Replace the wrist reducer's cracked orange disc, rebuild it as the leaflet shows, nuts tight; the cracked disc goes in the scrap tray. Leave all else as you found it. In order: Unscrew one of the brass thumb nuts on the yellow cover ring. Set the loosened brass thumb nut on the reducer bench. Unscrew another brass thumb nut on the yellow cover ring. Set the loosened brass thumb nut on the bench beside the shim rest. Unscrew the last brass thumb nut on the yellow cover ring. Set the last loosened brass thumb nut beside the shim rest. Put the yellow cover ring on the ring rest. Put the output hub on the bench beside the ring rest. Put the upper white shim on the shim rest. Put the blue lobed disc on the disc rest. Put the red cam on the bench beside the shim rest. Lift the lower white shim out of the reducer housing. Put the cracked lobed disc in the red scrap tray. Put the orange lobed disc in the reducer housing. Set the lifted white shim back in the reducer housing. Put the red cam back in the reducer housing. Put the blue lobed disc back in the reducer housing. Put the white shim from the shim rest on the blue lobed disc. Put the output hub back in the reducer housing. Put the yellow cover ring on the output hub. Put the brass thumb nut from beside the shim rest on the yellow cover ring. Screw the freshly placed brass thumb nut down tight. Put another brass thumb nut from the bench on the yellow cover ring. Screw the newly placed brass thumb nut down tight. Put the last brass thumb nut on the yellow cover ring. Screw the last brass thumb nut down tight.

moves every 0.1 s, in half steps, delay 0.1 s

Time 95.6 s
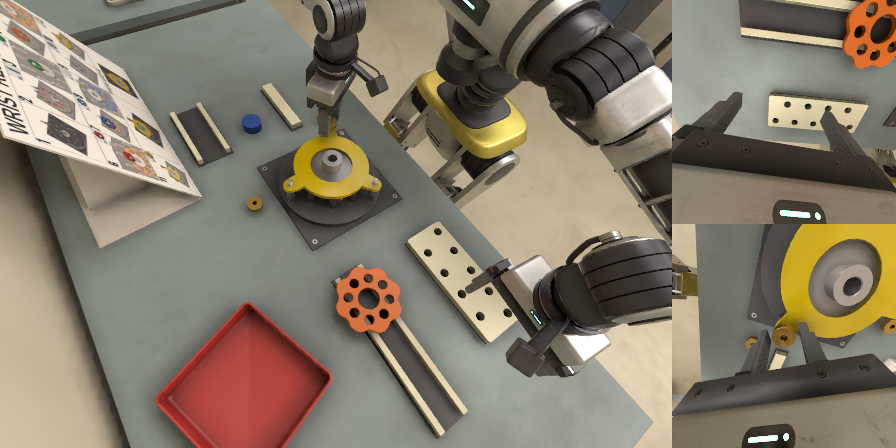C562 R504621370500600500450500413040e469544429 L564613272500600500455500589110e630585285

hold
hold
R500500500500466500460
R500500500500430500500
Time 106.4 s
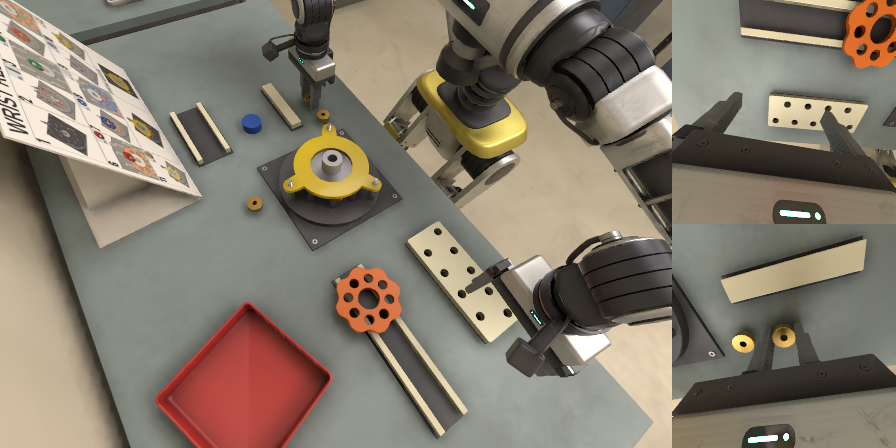C562 R494638403500600500445500583029e470566469 L564613272500600500455500589110e630585285

hold
L500500500
R500500500
R500500500500500500515
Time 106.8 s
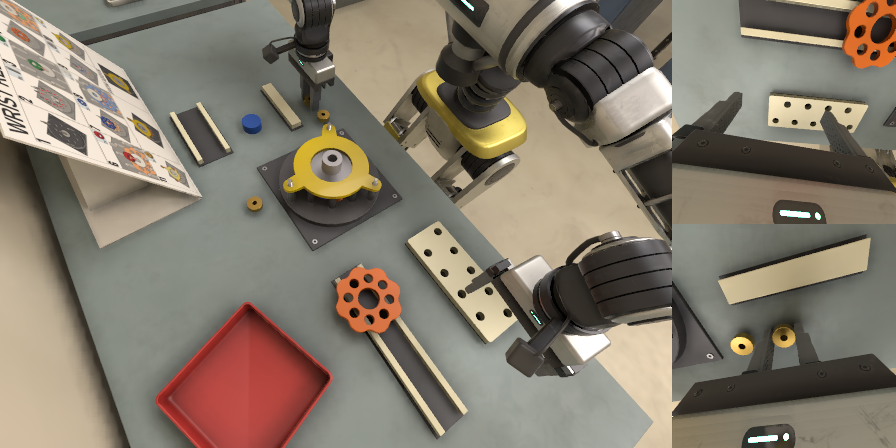C562 R494639403499600500445500583028e469566469 L564613272500600500455500589110e630585285

hold
hold
hold
R500496500
R500480500
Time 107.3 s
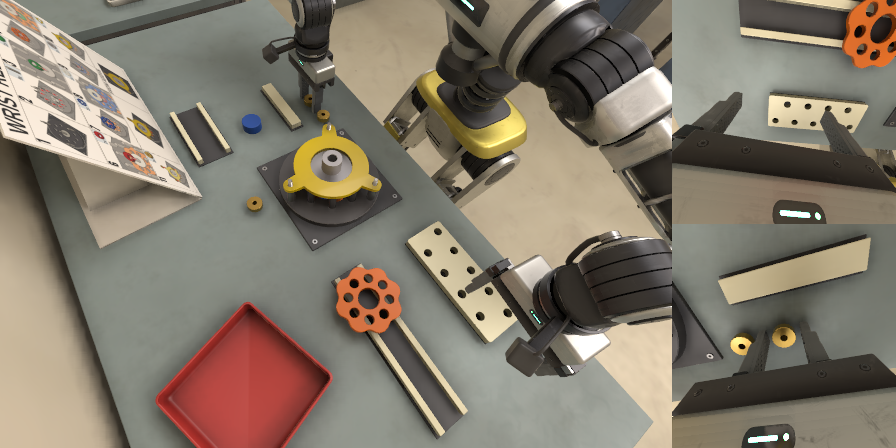C562 R494638403500600500445500583043e469566469 L564613272500600500455500589110e630585285

R500460500
R500438500
R500422498
R501418486
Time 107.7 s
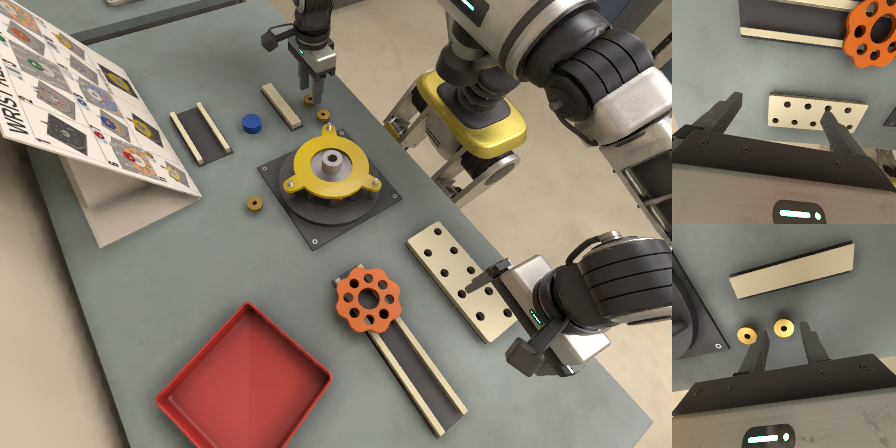C562 R494628403499600500445500583043e470560470 L564613272500600500455500589110e630585285

R503424468
R506448440e482466434
R509476418e478476407
R509492408e485482396
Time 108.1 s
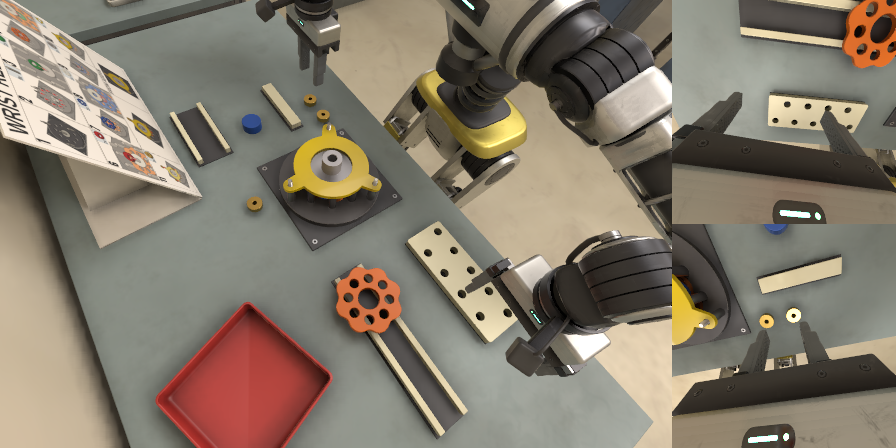C562 R494614393499600500445500583043e467552457 L564613272500600500455500589110e630585285

R509498406
R507500407
R508502410
R508500422
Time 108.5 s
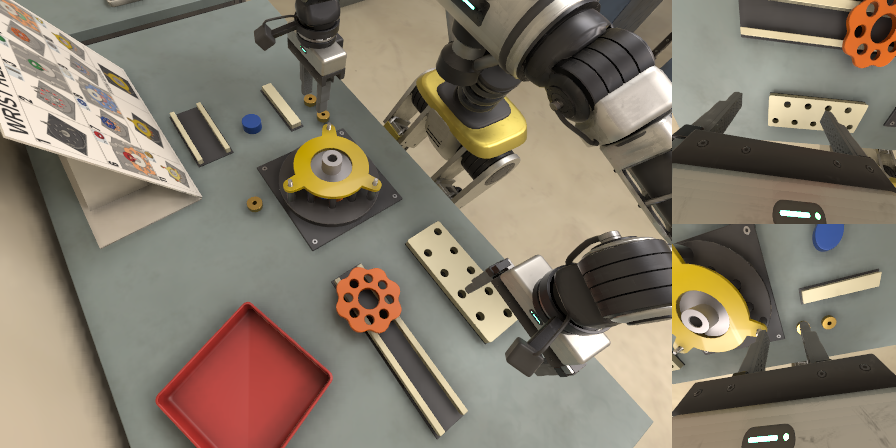C562 R496613373500600501445499583043e467551435 L564613272500600500455500589110e630585285

R505500435
R502500453
R503500470
R501500486
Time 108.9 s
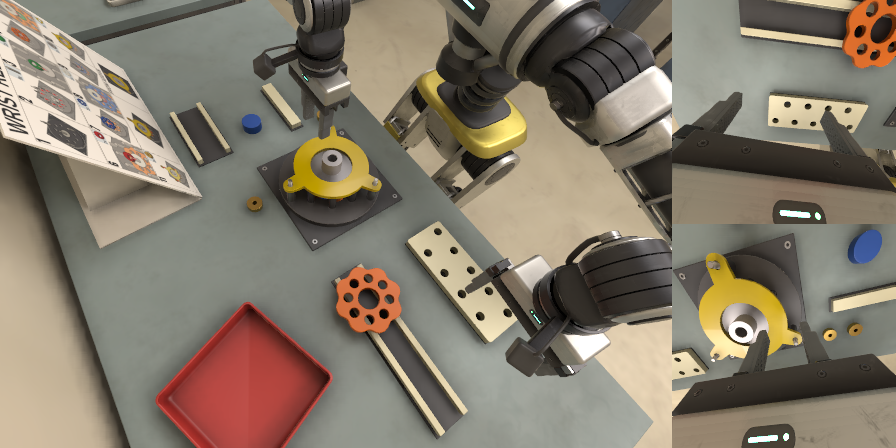C562 R497613360500600501445499583043e469552425 L564613272500600500455500589110e630585285

hold
hold
R500500500
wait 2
R498520500
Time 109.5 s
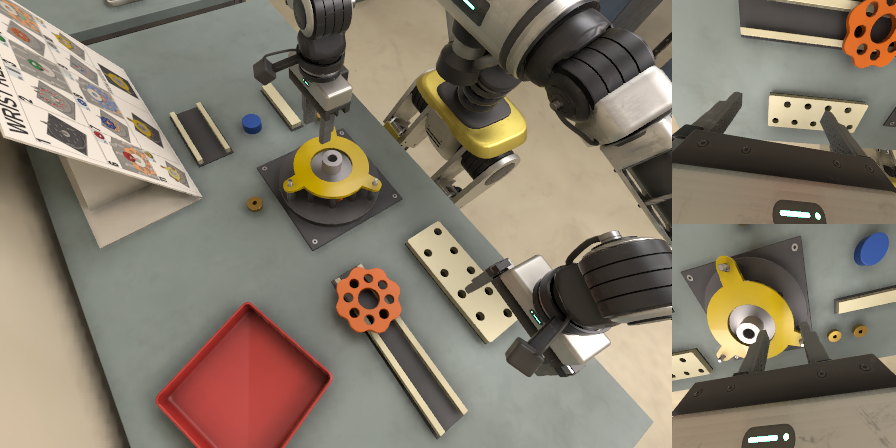C562 R498613359500600500445500583043e469552424 L564613272500600500455500589110e630585285

R498538500
R498540500
R500534500
R500528500
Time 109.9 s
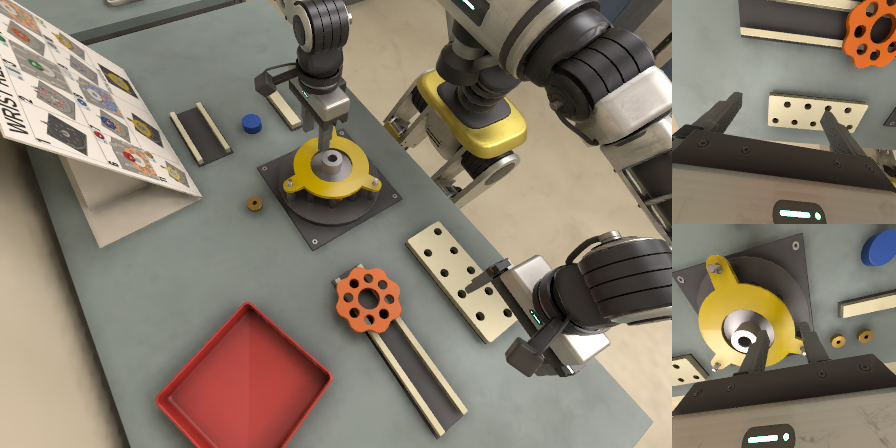C562 R497620359500600500445500583043e468556424 L564613272500600500455500589110e630585285

R502522500
R500512500
R500504500
hold
